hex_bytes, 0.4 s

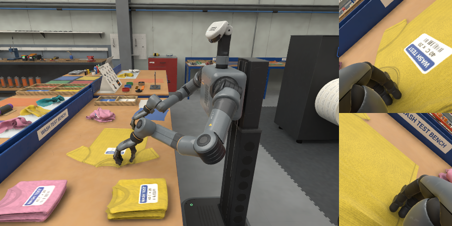R -200 589 1280, 0 100 0, -100 0 3, 33, tips 17 25 123, 26 74 125, 6 76 124, -15 74 121. L -214 590 907, 0 100 0, 100 0 -3, 33, tips 17 -24 122, 26 -73 124, 6 -75 124, -15 -73 121. Base. Camera 606, 0 35 94, 100 -1 0

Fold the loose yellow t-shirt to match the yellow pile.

800800800800800800EBE7FC82F7FF7FB7B27ED8007B67F18087A7800800800800800800800F4E80C78A7E07F885F7F08008627FB803858800800800800
